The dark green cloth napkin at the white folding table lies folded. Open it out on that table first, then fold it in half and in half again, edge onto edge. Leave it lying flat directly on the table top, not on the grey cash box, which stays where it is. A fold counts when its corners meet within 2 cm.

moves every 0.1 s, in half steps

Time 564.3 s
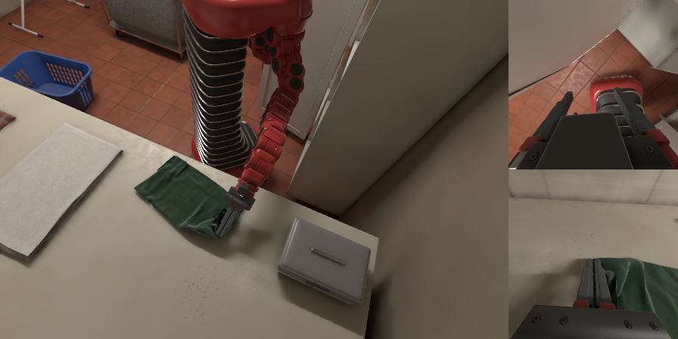C558 R498702312456550425414500551002e540683408 L584768607500600500538500407080e570704561

R512542477
hold
hold
hold
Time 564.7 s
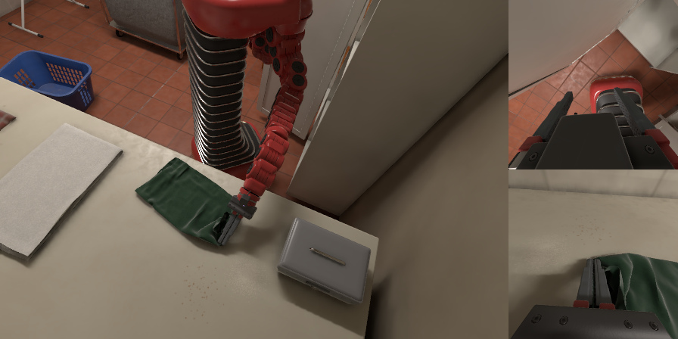C558 R500709308456553427414499552002e543681405 L584768607500600500538500407080e570704561

R498498500500500498500
R498498500
hold
R498498500500500500520
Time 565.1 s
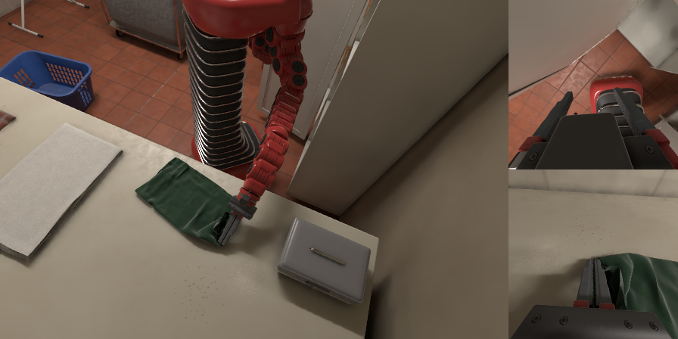C558 R500710308456553427414500552002e543681405 L584768607500600500538500407080e570704561

hold
hold
hold
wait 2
R500472510498500500540
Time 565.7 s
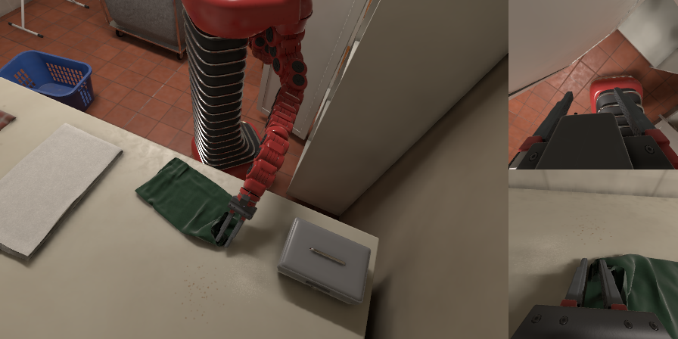C558 R500710308456553427414500552022e544681405 L584768607500600500538500407080e570704561

R503450522498500500540
R509436541500494498540
R515442560504488497540
R522452575507484496540
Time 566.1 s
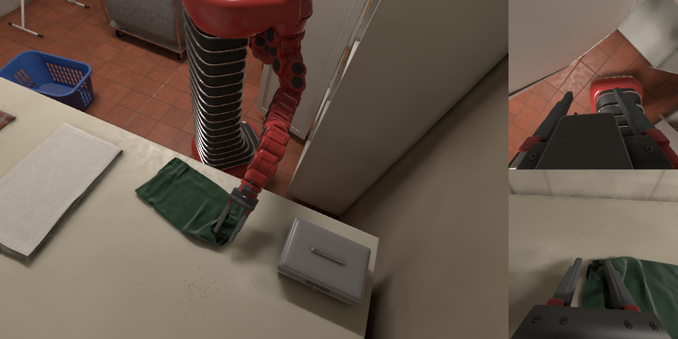C558 R501702313458553426414501550051e540682409 L585768607500600500538500407080e570704561

R527458582509482496530
R527466582511480496500
R527474578511482496500
R518482557509486496500
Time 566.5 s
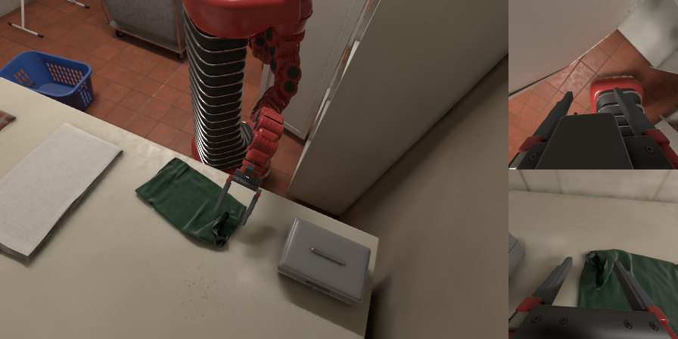C558 R505695325465556425409500542080e529684418 L584768607500600500538500407080e569704561

hold
R505498515
R499502506
hold
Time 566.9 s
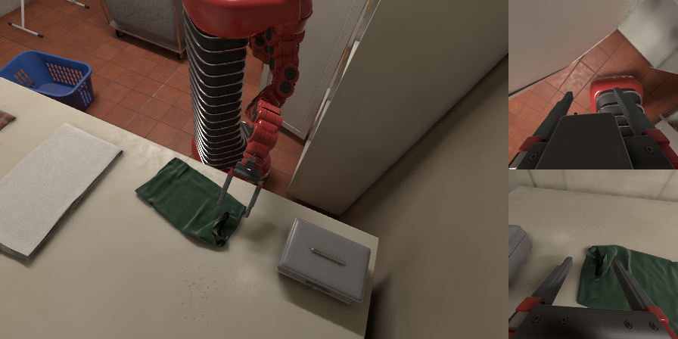C558 R506694329468558425408500539080e526683421 L584768607500600500538500407080e570704561

hold
hold
hold
hold
R473502506498512500460
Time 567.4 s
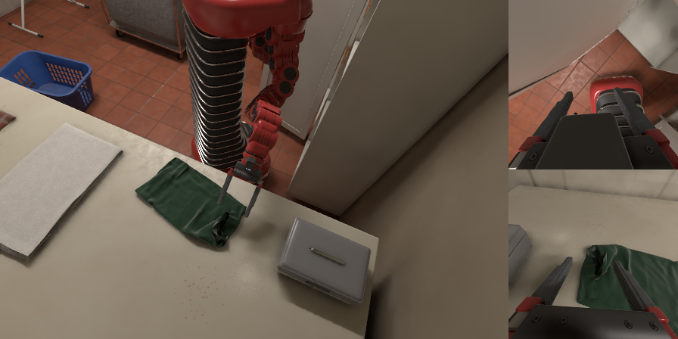C558 R506695329469558425408500539080e526683421 L585768607500600500538500407080e570704561

R447506509498522498460
R421516512496532499460
R411526513494536499460e503518495
R412544510494534499460e500532500
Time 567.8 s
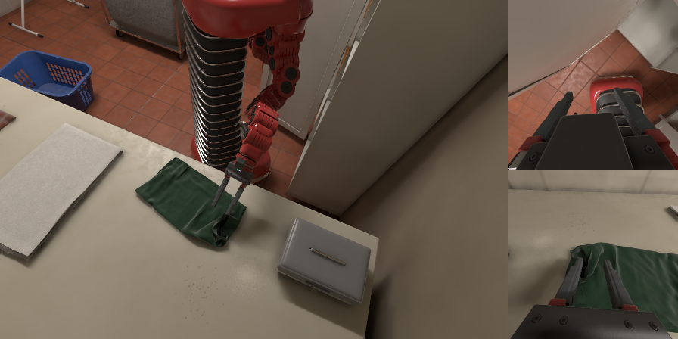C558 R495698331458558430415502553033e526684420 L584768607500600500538500407080e570704561

R426560505493528497460
R444570504
R466570503
R484548503
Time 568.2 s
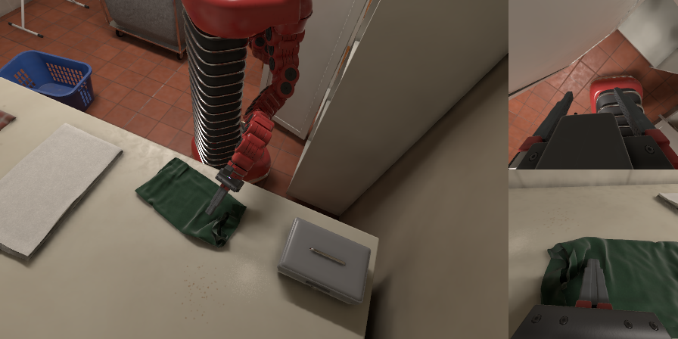C558 R488707331452557433420504561000e525690421 L584768607500600500538500407080e570704561

hold
hold
hold
R498500500
hold
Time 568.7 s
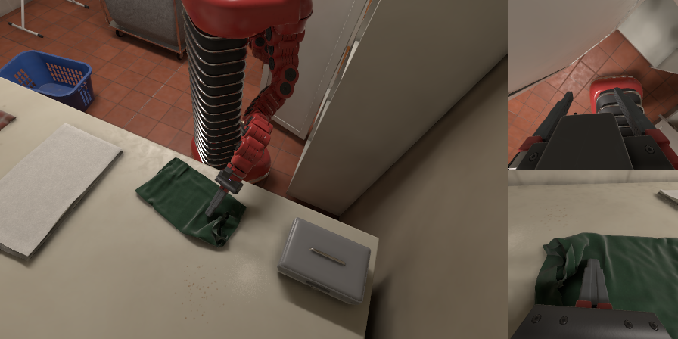C558 R487710331452556433421504561000e525692422 L584768607500600500538500407080e570704561

R498498500
hold
R498498500
R498502500
R498506500
R498508502
R498508502
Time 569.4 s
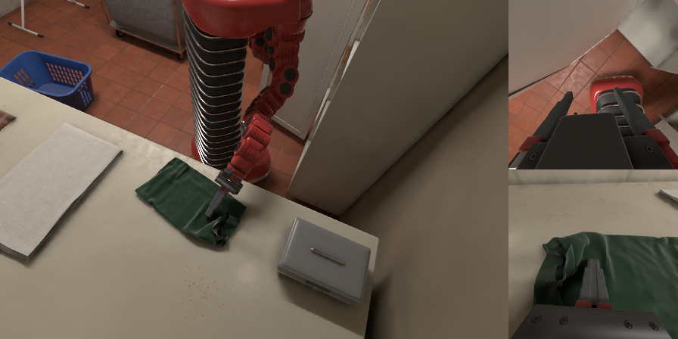C558 R487711331452556433421504561000e525693422 L584768607500600500538500407080e570704561

R498506502
R498506500
R498508500
R498498500
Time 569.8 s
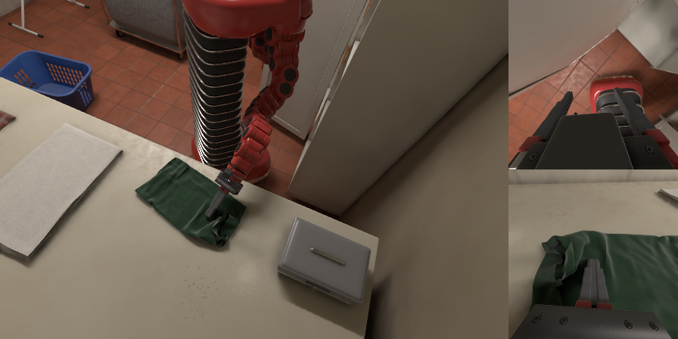C558 R487712331452556433421504561000e525694422 L584768607500600500538500407080e569704561

hold
hold
hold
hold
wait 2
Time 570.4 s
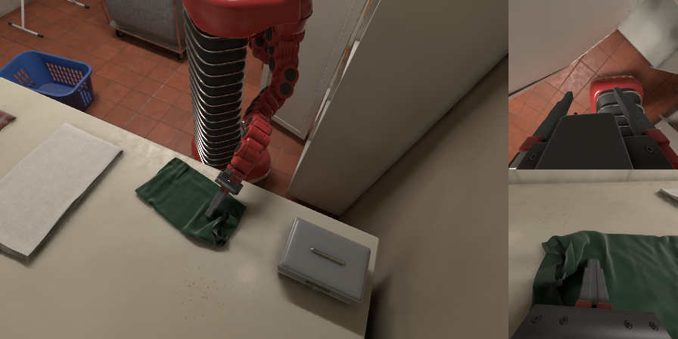C558 R487712331452556433421504561000e525693422 L584768607500600500538500407080e569704561

R498500500
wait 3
R509500494500500500540
R519498486500500500540
R526498480500500500540
R528498478500500500540
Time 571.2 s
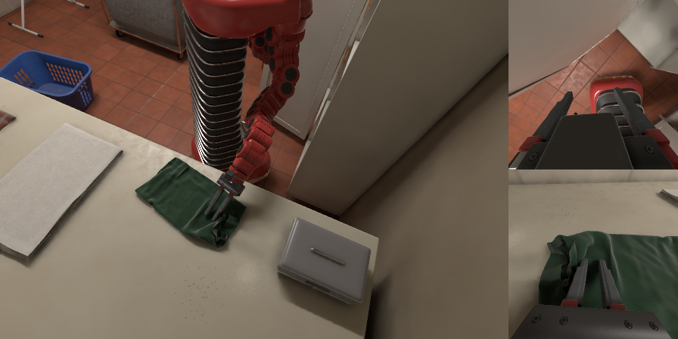C558 R489712329452556433421504561028e527693421 L584768607500600500538500407080e569704561

R525498481500502500540
R525500483502500500538
R521500485
R518500488
